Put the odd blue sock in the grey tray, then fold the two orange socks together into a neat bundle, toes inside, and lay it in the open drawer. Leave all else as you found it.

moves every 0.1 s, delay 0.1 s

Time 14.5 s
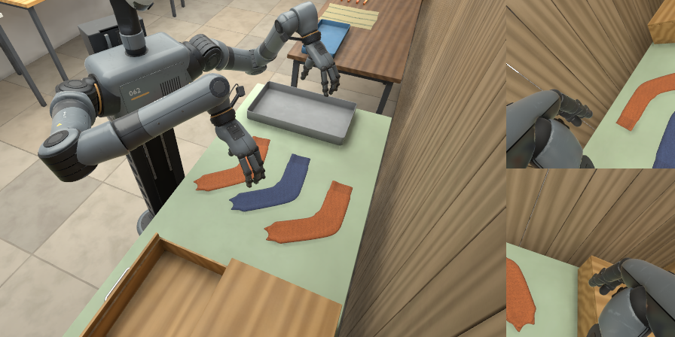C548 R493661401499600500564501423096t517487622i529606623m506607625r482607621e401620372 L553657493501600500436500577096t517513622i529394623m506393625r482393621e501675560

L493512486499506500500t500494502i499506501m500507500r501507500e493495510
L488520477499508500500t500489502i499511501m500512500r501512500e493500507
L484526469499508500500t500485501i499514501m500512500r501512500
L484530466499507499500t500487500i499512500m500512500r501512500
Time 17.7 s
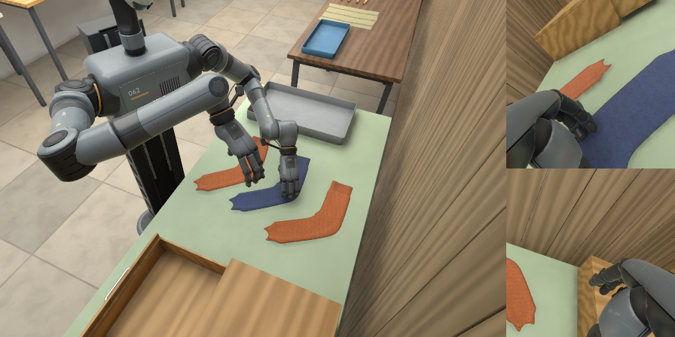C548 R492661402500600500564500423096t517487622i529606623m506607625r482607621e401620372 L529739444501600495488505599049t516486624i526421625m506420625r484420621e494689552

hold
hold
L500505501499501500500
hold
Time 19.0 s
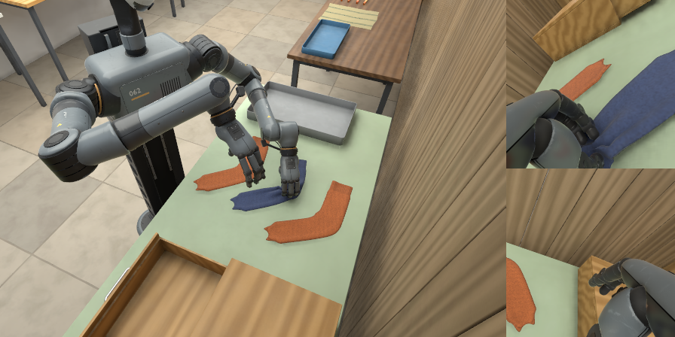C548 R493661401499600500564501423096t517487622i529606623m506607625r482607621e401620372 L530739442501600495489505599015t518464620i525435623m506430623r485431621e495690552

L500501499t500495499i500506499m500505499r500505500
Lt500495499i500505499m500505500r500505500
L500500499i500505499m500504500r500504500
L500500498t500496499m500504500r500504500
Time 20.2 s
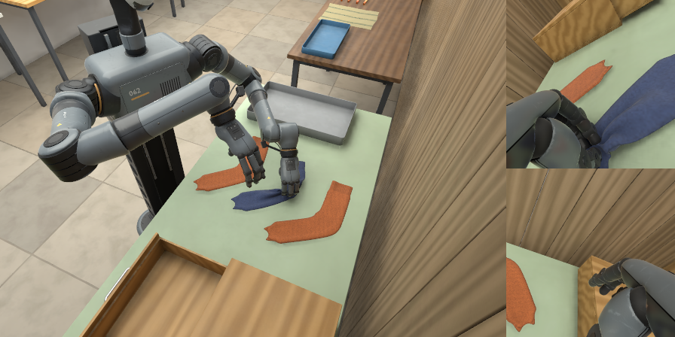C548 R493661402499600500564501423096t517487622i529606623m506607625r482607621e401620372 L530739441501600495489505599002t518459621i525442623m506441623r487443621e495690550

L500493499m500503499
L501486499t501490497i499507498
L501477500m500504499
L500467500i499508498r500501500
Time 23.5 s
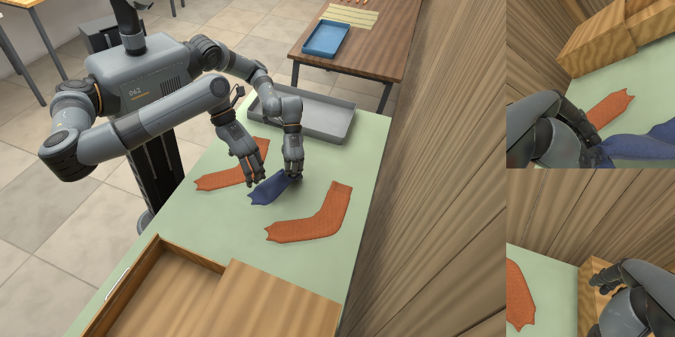C548 R493661401499600500564501423096t517487622i529606623m506607625r482607621e401620372 L531708443501600492487508599000t518459622i524443625m506442624r487448621e500682554

L510457526497499499500
L513460531497498500500
L515465536497498500500
L516470539497499500500e483504512
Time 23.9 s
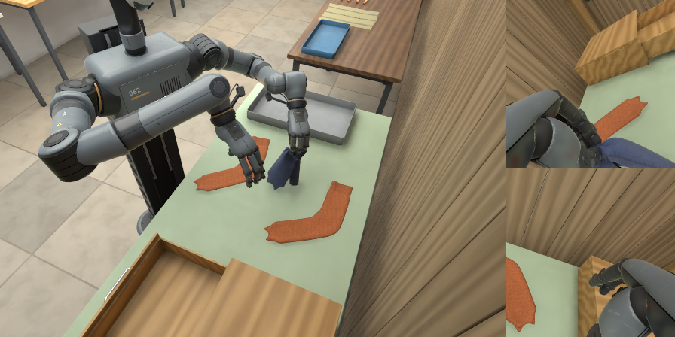C548 R493661401499600500564501423096t517487622i529606623m506607625r482607621e401620372 L536689455502599486484514598000t518459622i524443625m506442624r487448621e496678561

L517475543497499499500
L519479545497499499500
L519483547497499500500
L519487548497498500500
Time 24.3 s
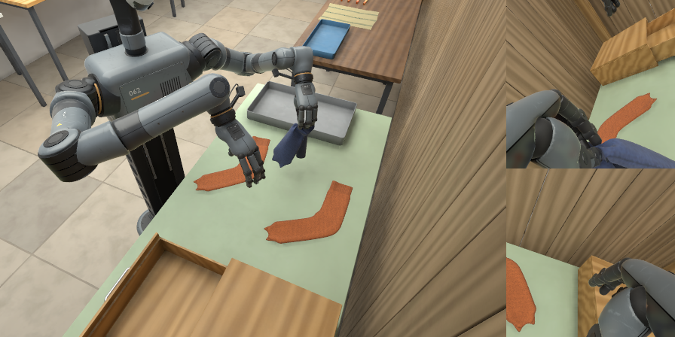C548 R493661401499600500564501423096t517487622i529606623m506607625r482607621e401620372 L543679474504598481483519597000t518459622i524443625m506442624r487448621e488681565

L520491549497498500500
L520494549497499500500
L520496549498499500500
L520498549499498500500
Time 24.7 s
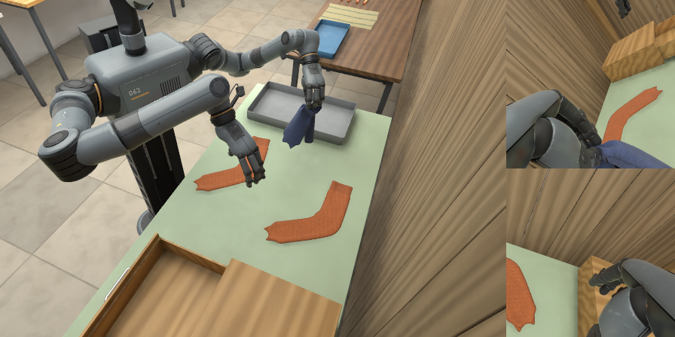C548 R493661401499600500564501423096t517487622i529606623m506607625r482607621e401620372 L551675492505597476481524595000t517459622i524443624m506442624r487448621e484683566

L520499549502498501500
L520501549504499501500
L520503548504499501500
L520506547504499501500
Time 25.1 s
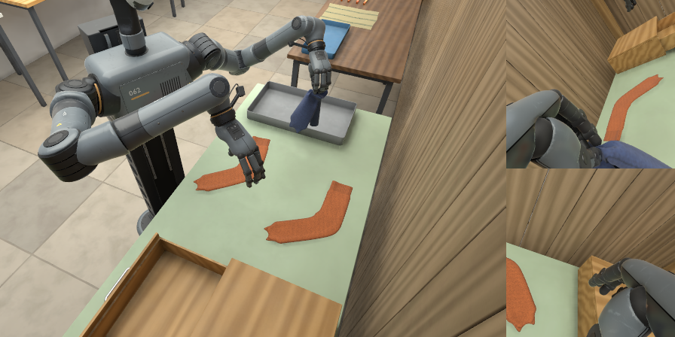C548 R493661401499600500564501423096t517487622i529606623m506607625r482607621e401620372 L561675516505597478479522595000t517459622i524443624m506442624r487448621e484679569

L519511547504499501500
L518516545504498501500
L516526539505498501500
L514535533505499501500
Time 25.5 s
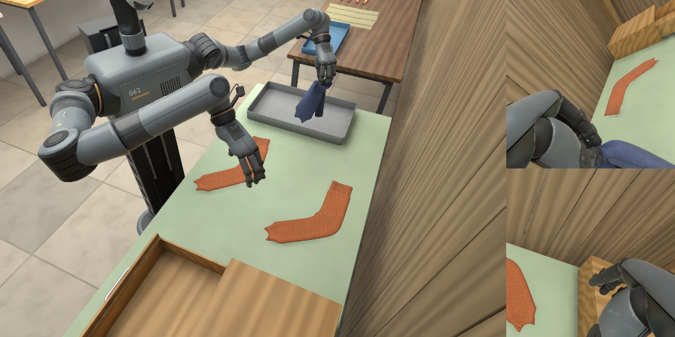C548 R493661402499600500564501423096t517487622i529606623m506607625r482607621e401620372 L569680537503598483477517596000t517459622i524443624m506442624r487448621e486676570

L511542527504499501500
L508546522504498500500
L506548518504498500500
L506549515504499500500e498505498
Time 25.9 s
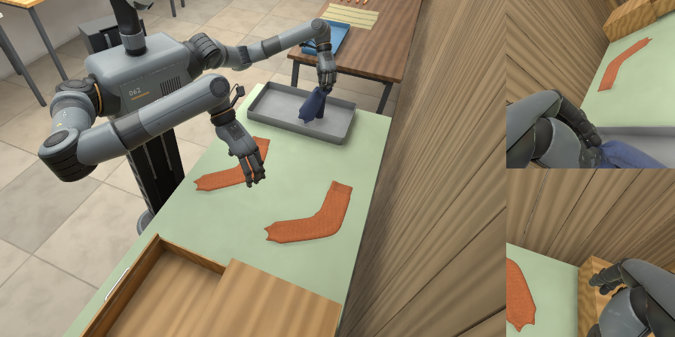C548 R493661401499600500564501423096t517487622i529606623m506607625r482607621e401620372 L574697547502599488475512596000t517459622i524443624m506442624r487448621e486677569

L506550513504499501500
L505549513505499501500
L504542510504499500500
L503534507504499500500
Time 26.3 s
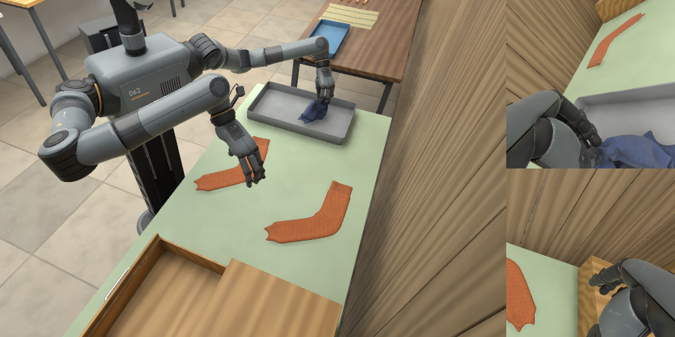C548 R493661402499600500564501423096t517487622i529606623m506607625r482607621e401620372 L577721554500600494473506596000t517459622i524443624m506442624r487448621e487680567

L501524505504498500500
L501515503504498500500
L500507501t501494498i500504498m500500499r500495500
L500502500501500500500t500509501i501493500m500491500r499486500
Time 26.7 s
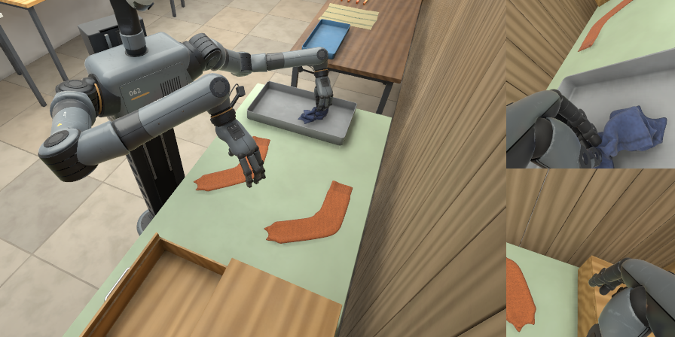C548 R493661401499600500564501423096t517487622i529606623m506607625r482607621e401620372 L577731556500600499471500596000t517460622i524443624m506442624r487448621e487681566

L500500500t500519501i501485500m500487500r498482500
Lt500521501i502484500m500486500r499488500
Lt499514501i501490501r499491500
Lt499505500m500496500
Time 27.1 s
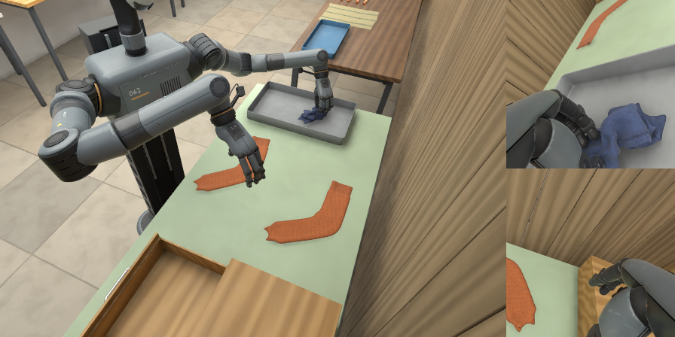C548 R493661401499600500564501423096t517487622i529606623m506607625r482607621e401620372 L577731556500600500471500596032t517477623i526429624m506429624r485431621e487681566

Lt500501500
hold
hold
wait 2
Rt500505501i499495501m500494500r500495500 L500489498500502500500
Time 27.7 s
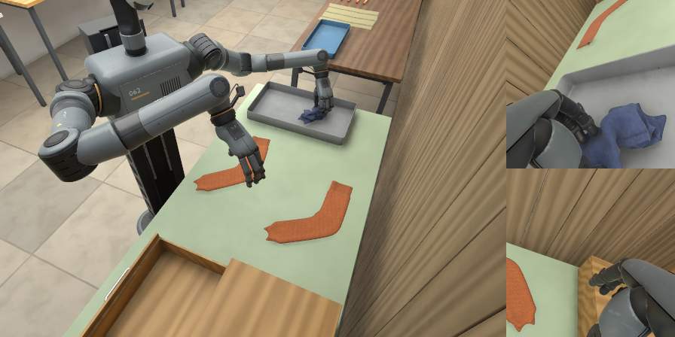C548 R493661402499600500564501423096t517487622i529606623m506607625r482607621e401620372 L577731556500600500471500596037t517480623i526427625m506427624r485427621e487681566

Rt500511502i499489501m500489500r501489500 L500478495500503500500r500499500
Ri499489501m500488500r501488500 L501469483500505500500
Rt500512500i499488500m500488500r501489500 L500465470499508500500t500501500i500499499
Rt500511500i499488500m500488500r501488500 L501469459499509501500
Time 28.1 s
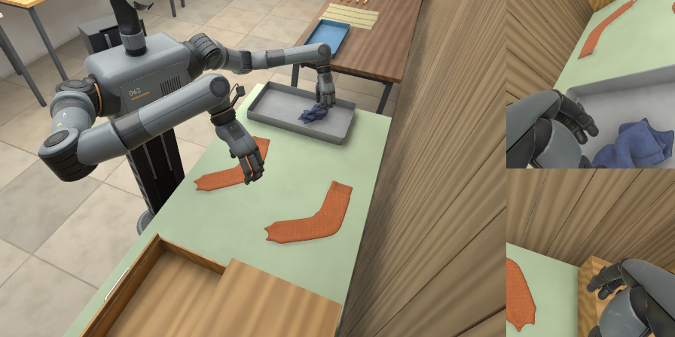C548 R493661402499600500564501423078t517499624i528593625m506594625r483594621e401620372 L577719549500600500479500598037t517480623i526427625m506427624r485426621e488679567

Rt500510500i499489500m500488500r501488500 L502479452499509501500i500499500
Rt500512500i499489500m500488500r501488500 L502488447499508500500
Rt500512500i499489500m500488500r501488500 L501493446499508500500
Rt500510500i500495500m500495500r500495500 L501497447499509500500
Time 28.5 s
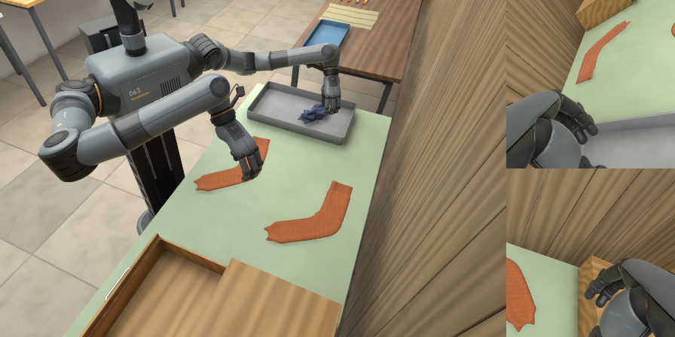C548 R493661401499600500564501423049t517513624i526578625m506579625r485579621e401620372 L578712527500600499492501600038t517480623i526426625m506427624r485426621e493680563

Rt500502500i500496500m500495500r500495500 L501500447498509500500
Rt500502500i500498500 L501502446498508500500
Rm500499500 L501503446499508500500
Rt500509499i500494499m500498499 L501504446499509500500
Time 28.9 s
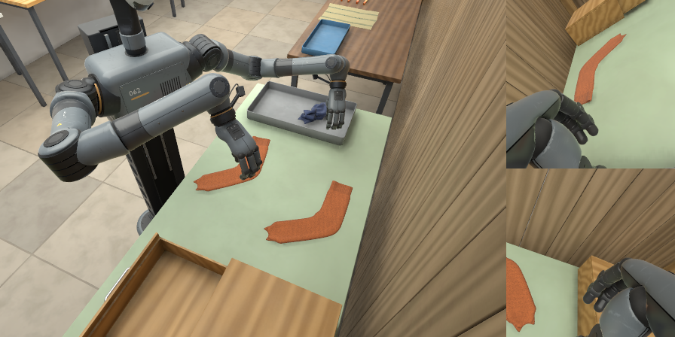C548 R493661402499600500564501423040t517518624i526574625m506574625r485574621e401620372 L578713503499600498505502600038t517480623i526426625m506427624r485426621e501681555

Rt500501500i500499500m500499500 L501506446499509500500
Rt499500500i500501500 L501507447499508500500
Rt500498500m500501500 L501507447499508500500
Rt500499500 L501508447499509500500
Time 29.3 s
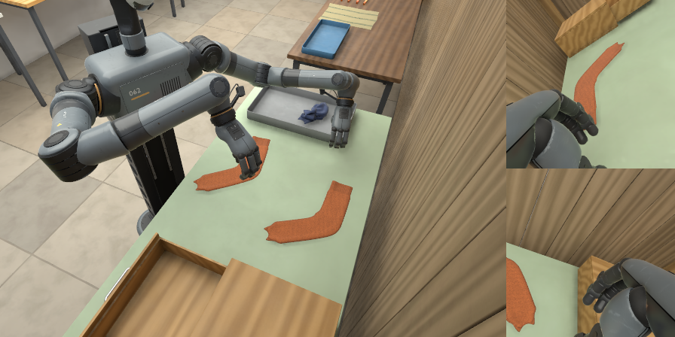C548 R493661402499600500564501423037t517520624i526574625m506574625r485574621e401620372 L579716479498600497518503598038t517481623i526426625m506427624r485426621e509682542

L501510448499509499500
L501512448499508499500
L501513449498508499500
L500513457498508499500
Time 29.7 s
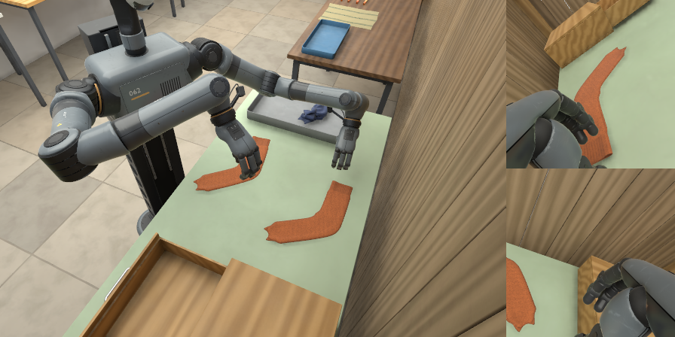C548 R493661401499600500564501423038t517520624i526574625m506574624r485574621e401620372 L579721456498600496531504595038t517481623i526426625m506427624r485426621e516682526

L500512466499508500500
L501510476499509500500
L500508485499508499500
L500504493500505499500
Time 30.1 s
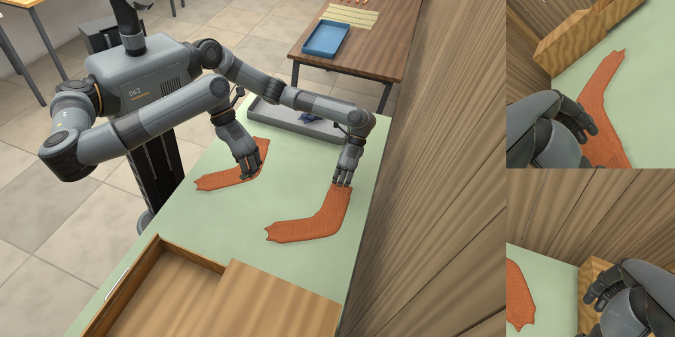C548 R493661401499600500564501423038t517520624i526574625m506574624r485574621e401620372 L579725445497600495542506590038t517480623i526426625m506427624r485426621e519680515

hold
hold
hold
hold
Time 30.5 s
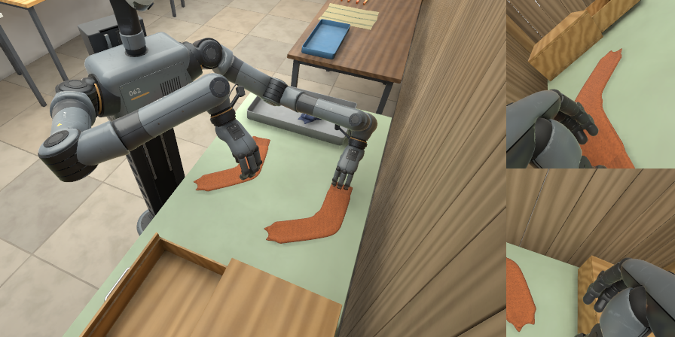C548 R493661402499600500564501423038t517520624i526574625m506574624r485574621e401620372 L579726444498600496545505589038t517481623i526426625m506427624r485426621e520679512

R500501501501500500500
R501502504504501498500
R502504509507502497500
R502507513511502495500
R503509518515503494500e495511496
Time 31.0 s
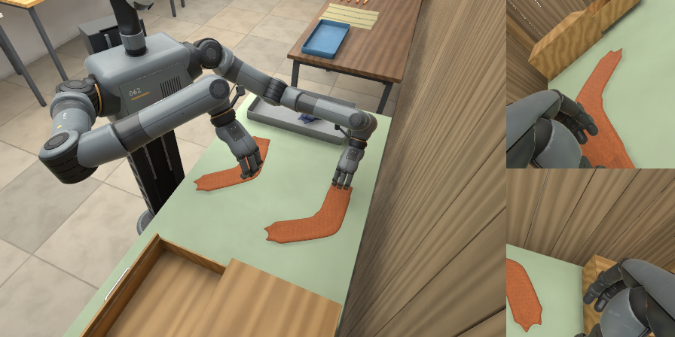C548 R494662405503600508563505422038t517520624i526574625m506574624r485574621e401624372 L579726444498600496545505589038t517481623i526426625m506427624r485426621e520679512

R503509523519505493500e494511496
R503508527523507492500e494516496
R503506530528509492500e492522495
R503502533533511492500e490523495
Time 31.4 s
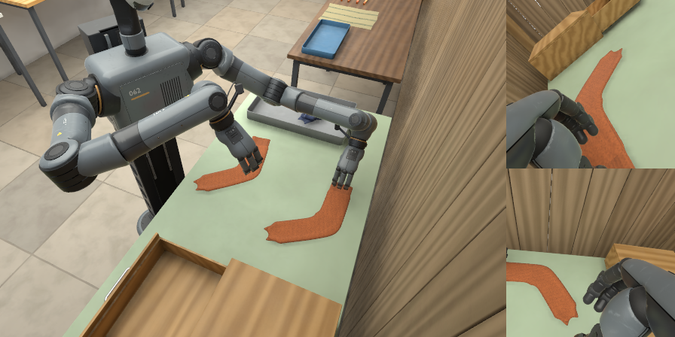C548 R496666417516591537557522421038t517520624i526574625m506574624r485574621e398630370 L579726444498600496545505589038t517481623i526426625m506427624r485426621e520679512

R502498534537514493500e489525495
R500492534541516494500e488531497
R500486532545517496500e486533498
R499480528549519498500e483532499
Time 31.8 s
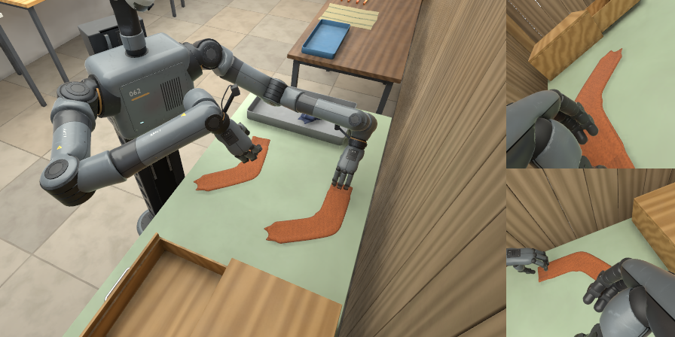C548 R498663433537555575544561434038t517520624i526574625m506575624r485574621e393643368 L579726444498600496545505589038t517481623i526426625m506427624r485426621e520679512

R498474521553521501500e482532501
R497469512557521504500e479535503
R497465503561521508500e478537505
R496464492567521511500e476538508
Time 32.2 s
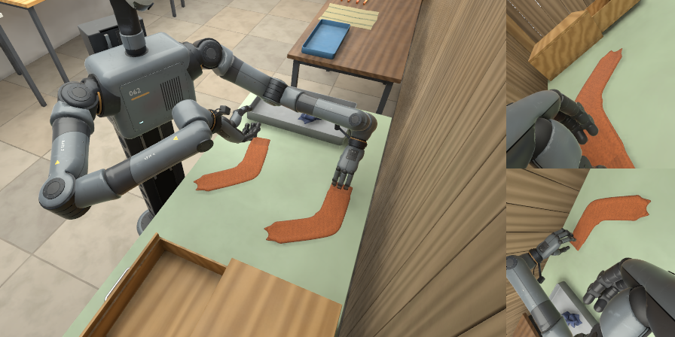C548 R498648441563490577528596490038t517520624i526574625m506575624r485574621e385657370 L579726444498600496545505589038t517481623i526426625m506427624r485426621e520679512

R497464480574519515500e475539511
R499469468579515518500e478540515
R503479461577511519500e484539518
R509493459571507519500e491535519
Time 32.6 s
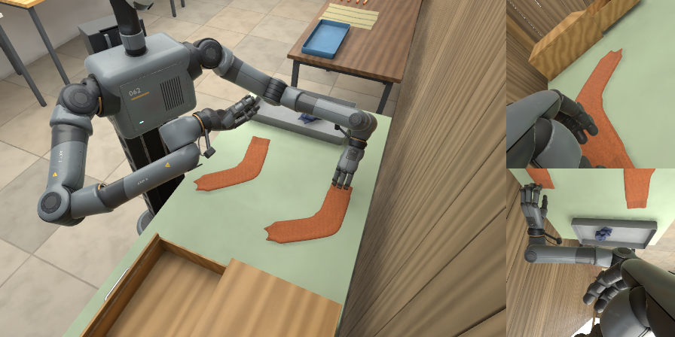C548 R498632428587453516516557580038t517520624i526574625m506575624r485574621e376672375 L579726444498600496545505589038t517481623i526426625m506427624r485426621e520679512

R514505461564504518500e497531519
R519517463557502517500e501529519
R522527466553502517500e505526520
R525537468550503518500e507524520
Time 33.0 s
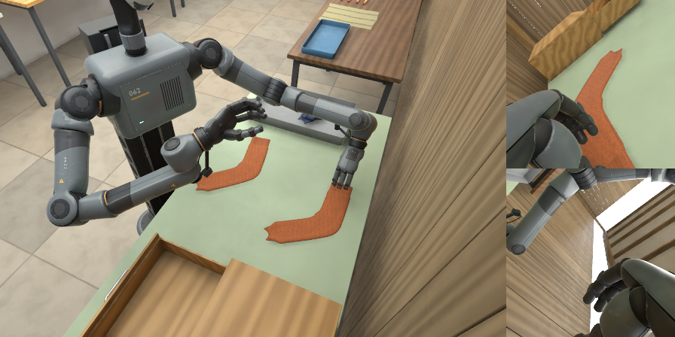C548 R504635412596479480516482597038t517520624i526574625m506575624r485574621e375681380 L579726444498600496545505589038t517481623i526426625m506427624r485426621e520679512

R528546469547505519500e510522519
R531556471544508521500e515520519
R533567473540510525500e520517519
R533573477534511529500e524513518
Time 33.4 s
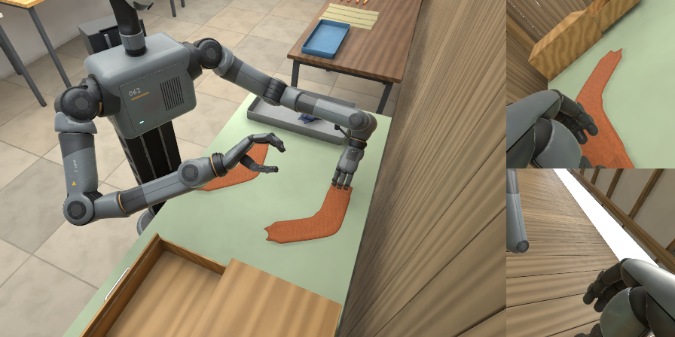C548 R516657398593525474536429560038t517520624i526574625m506575624r485574621e380690388 L579726444498600496545505589038t517481623i526426625m506427624r485426621e520679512

R528573485526510531500e527508516
R520567492518509530500e527504514
R513559498513507528500e526502513
R507551503510504527500e525500512
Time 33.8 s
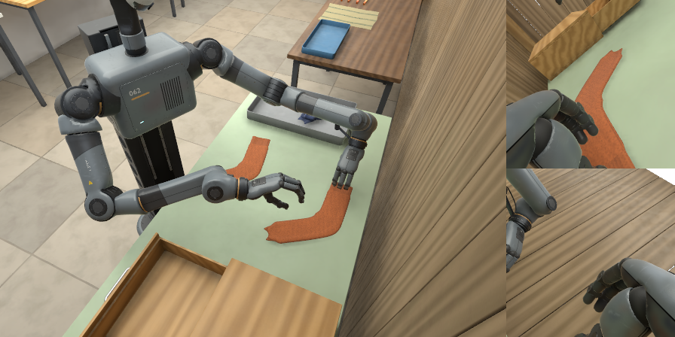C548 R527694390563575483577439519038t517520624i526574625m506575624r485574621e393694396 L579726444498600496545505589038t517481623i526426625m506427624r485426621e520679512

R503544507507501525500e524498510
R499537510506499522500e521497509
R497531512505499520500e519497508
R495525512505498518500e517496507
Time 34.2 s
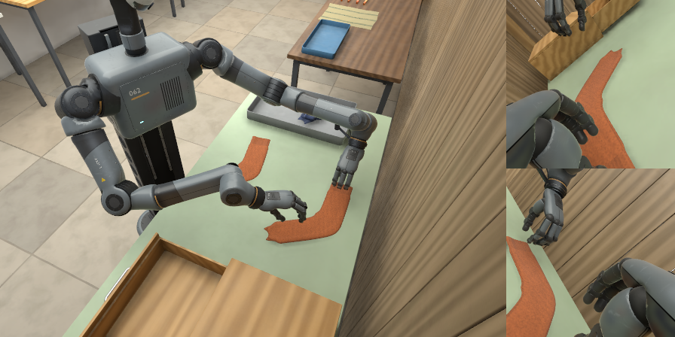C548 R527713394532594492594469513038t517520624i526574625m506575624r485574621e403693400 L579726444498600496545505589038t517481623i526426625m506427624r485426621e520679512

R494520512504497515500e514497506
R494515512503497512500e511497505
R495512510503498510500e509497504
R496508507502498508500e507498503
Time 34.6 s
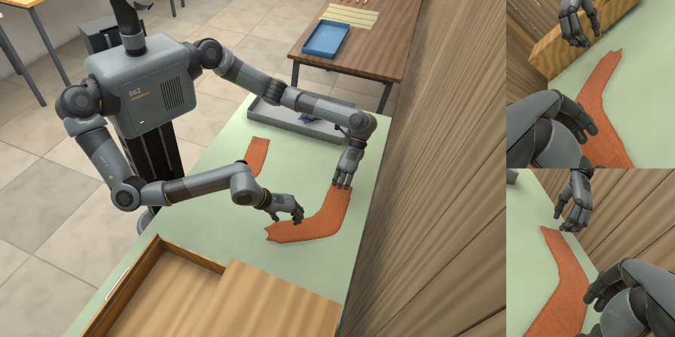C548 R524721399513599498598487515038t517520624i526574625m506575624r485574621e407692402 L579726444498600496545505589038t517481623i526426625m506427624r485426621e520679512

R497504505501498505500
hold
hold
R500502500 L500501500
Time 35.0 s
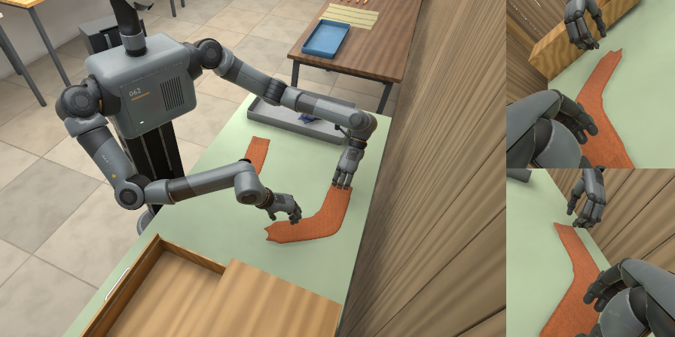C548 R522724402505600501598495517038t517520624i526574625m506575624r485574621e409691403 L579726444498600496545505589038t517481623i526426625m506427624r485426621e520679512

R500514500e496498495 L499512500
R499527500e493496489 L499523501
R499531500501501500500e493494487 L499526501
R500529500e496494489 L500523500
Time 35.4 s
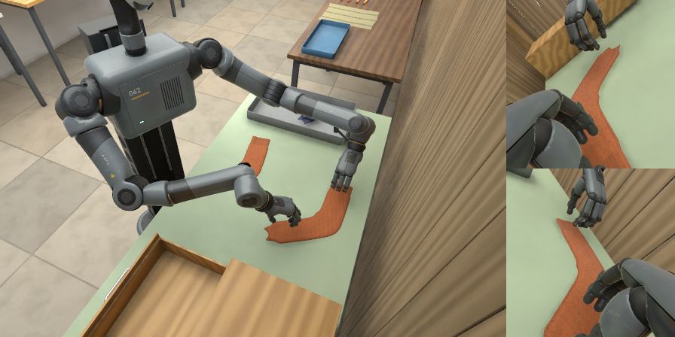C548 R522732402505600501598495517038t517520624i526574625m506575624r485574621e407690399 L579733444497600496545505589038t517481623i526426625m506427624r485426621e519681511

R500521500e498496494 L500518500
R499514500500500499500 L500512500
R499507500 L500506500
R500503500 L499506501
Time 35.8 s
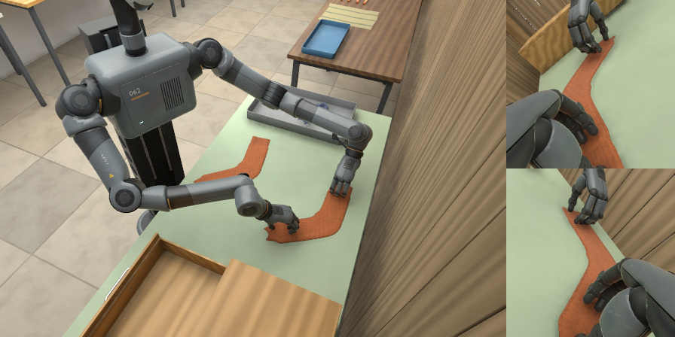C548 R522739402505600501599495516038t517520624i526574625m506575624r485574621e407689398 L579738444498600495545505589038t517481623i526426625m506427624r485426621e519681509

hold
hold
Lt500499501
hold
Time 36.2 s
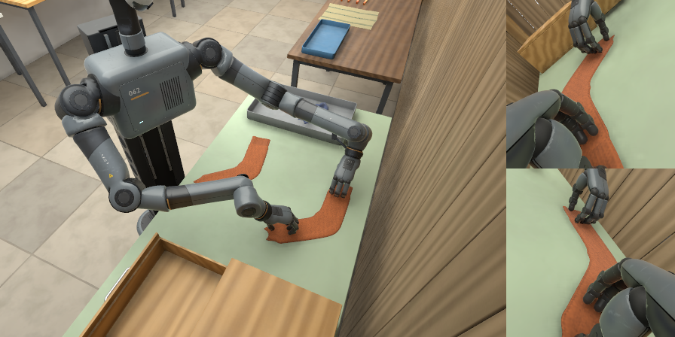C548 R521740402506600501599494516038t517520624i526574625m506575624r485574621e407689398 L579738444499600496545504589038t517480624i526426625m506427624r485426621e519681509

Lt499500501
R502501499
hold
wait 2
R501503500
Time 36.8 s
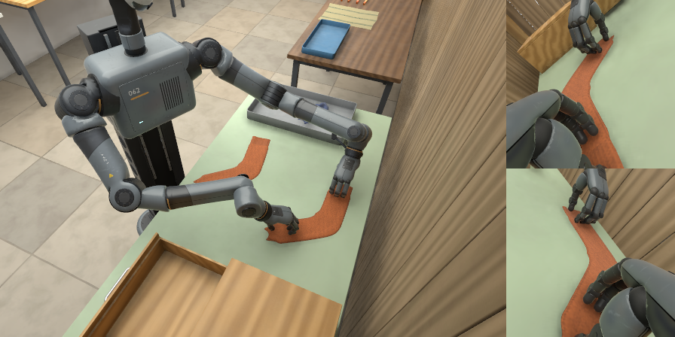C548 R522740402506600501599494516038t517520624i526574625m506575624r485574621e407689398 L579738444499600496545504589038t517480624i526426625m506427624r485426621e519681509

R501506500
hold
hold
R501504499
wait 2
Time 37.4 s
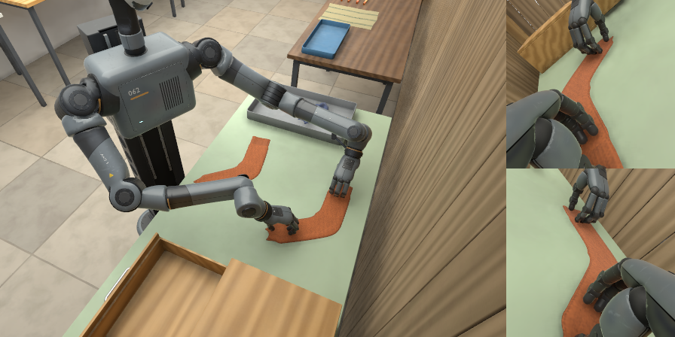C548 R522740402506600501599494516038t517520623i526574625m506575624r485574621e407689398 L579738444499600496545504589038t516480624i526426625m506427624r485426621e519681509

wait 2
Rt500503500i500497500m500498500r500498500 L500505500t500497500i500503500m500502500r500502500
R502504500t500504500i500498500m500499500r500495500 L500504499t501494499i500504499m500501500r501506500
R503504500t501511498i500495499m500498500 L500503499t501487497i499507498m500503499
Rt501517496i499492498m500496499r500496500 L499503499t502481496i499509498m500505499r500505500
R502504500t501517496i499491498m500495499r500497500 L499503499
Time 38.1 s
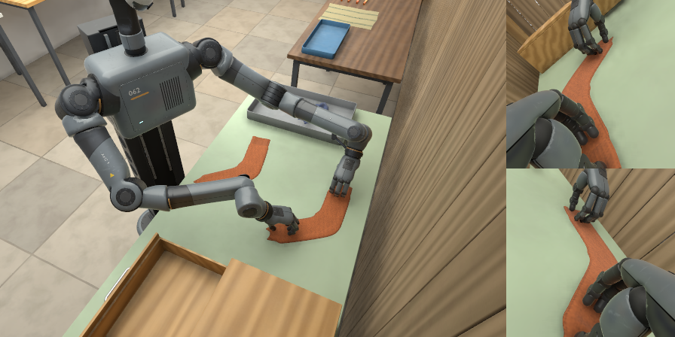C548 R522741402505600501599495516030t517525623i526570624m506573624r485570621e407689398 L579739444498600496545505589026t517473622i526432623m506429624r485431621e519681509

R502502500i499493499m500495499r500497500 L499501498t501490498i500505500m500504500r500503500
Rt501506499i500495499r500497500 Lt500495499i500504500m500504500r500503500
R501500500t501504500i500496500m500497500r500497500 L499500499t500496499i500504499r500504500
Ri500496500m500497500r500497500 L499501499t500496499i500505499m500504499r500504500
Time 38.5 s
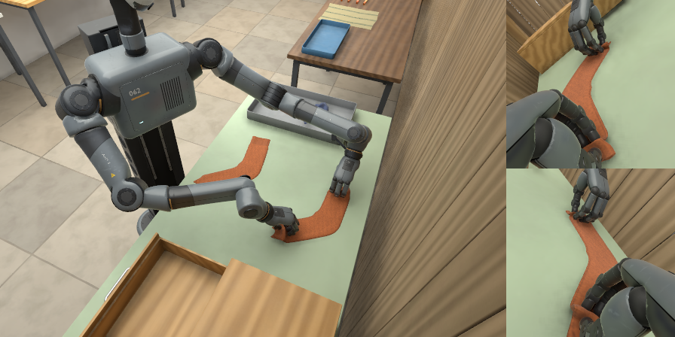C548 R523741402506600501599494516008t518540620i525561623m506567623r486566621e408689399 L579739443498600496545505589006t518459620i525439623m506435623r486435621e518681509

R502500501t500503500m500496500r500497500 L499501499t500496499m500504499r500504500
Rt500504499i500496499m500496500r500496500 L500500499i500503500
R501500500t500504499i500496499m500496500r500496500 L500500499t500497499i500503499m500503500r500502500
R501501500t500504499i500496499m500497500r500496500 L499500498t500496499i500504499r500502500
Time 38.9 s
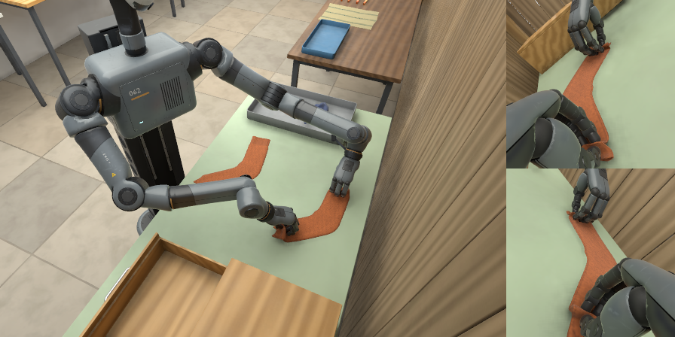C548 R524741402506600501599494516002t518542620i525559623m506563623r486561621e409689399 L578739443498600495545505589002t518458620i525441623m506438623r486439621e518681509

R501501500t500505499m500497500 Lm500502500
R501500500i500496499r500498500 Li500504499m500502500r500502500
Ri500495499m500498500r500498500 L500500500t501495499i500505499m500502500
R500499500t500506498i500494498m500497499 L500499500m500502500r500502500
R499497500r500498500 L500496500t501494499m500503500
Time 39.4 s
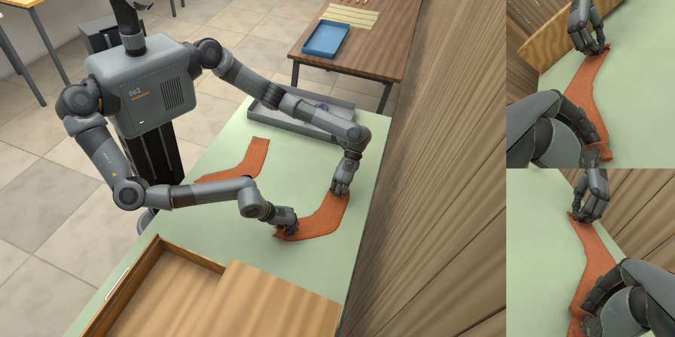C548 R524741402506600501599494516000t518543620i525558623m506560623r486558621e409689399 L578739442498600496545505589001t518458620i525442623m506440623r486442621e518682509

R498490499i499494498 L497489500500499500500t500494498i500506498m500503499r500502500
R495481500500499500500 L494481500t500493498m500503499
R487470501500498500500 L484471502500499500500i499507498m500503499r500502500
R477463502t501507498 L473465505499498500500
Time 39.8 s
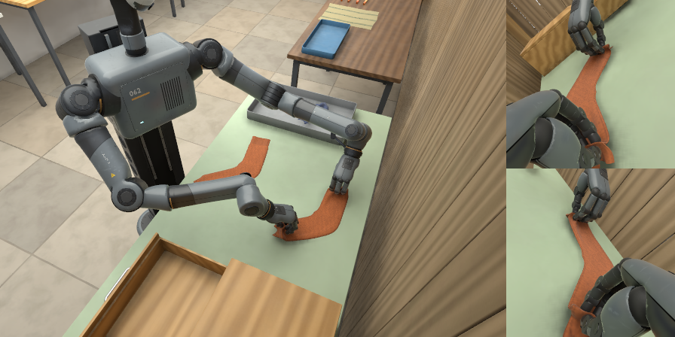C548 R523735402506600501598494517000t518543620i525558623m506559623r487556621e406688396 L576733442498600496544505590000t518457621i525441623m506441623r487444621e517683515

R468465504500499500500i499493498 L463469508t501493497
R461472506m500498500 L457476509500499501500t501492497i499508498m500503499e484509536
R457481506500498501500r500499500 L454483509500498501500r500501500
R456486506t501507497m500497499 L454488509
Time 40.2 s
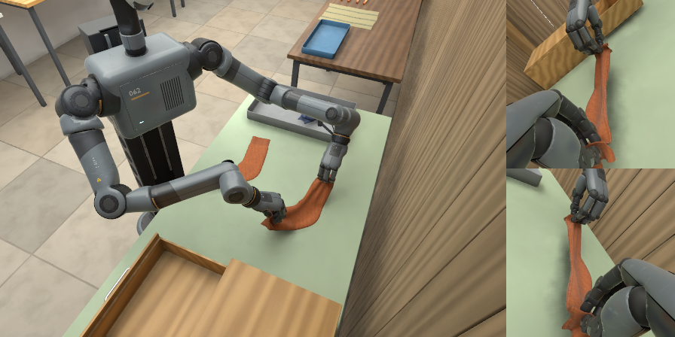C548 R510722403506600501598494518000t518543621i525559624m506559623r487556621e396690392 L562721445499600495542505591000t518457621i525442624m506442624r487445621e512687527

R458491507501498501500t501508497i499492498m500497499 L456492510500499501500t501491497i499508497m500503499
R462495507r500499500 L461495509500499502500r500501500
R471498505 L471498506500499502500m500503499
R481500503500499501500t501509497i499492497m500497499r500499500 L481499504500499501500i499509497
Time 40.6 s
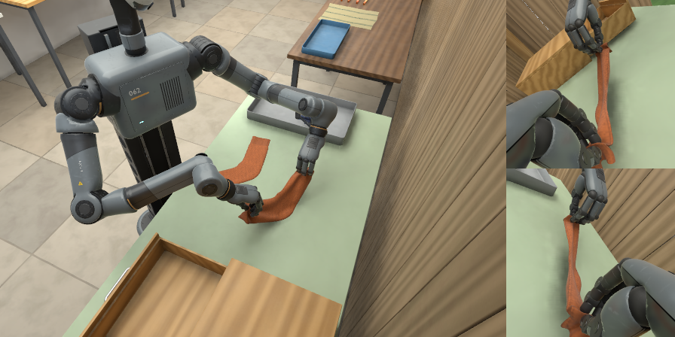C548 R491717407506600501598494521000t518542621i524558624m506558623r487555621e377692390 L542717450498600495540505592000t518457621i525442624m506442624r487446621e501691541

R491501502 L491500502
R497500501r500499500 Lm500503499
Ri499491497 Lt501490496r500501500
Lm500503499
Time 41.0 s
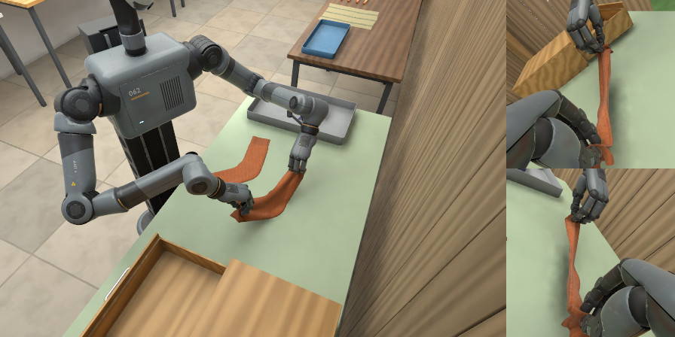C548 R487717407505600501598494521000t518543621i524558624m506558623r487554621e375692390 L538717451498600495539505592000t518457621i524442624m506443624r487446621e500691543

hold
Rt501510496m500497499
hold
R499500500r500499500
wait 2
L499500500
hold
B496500502
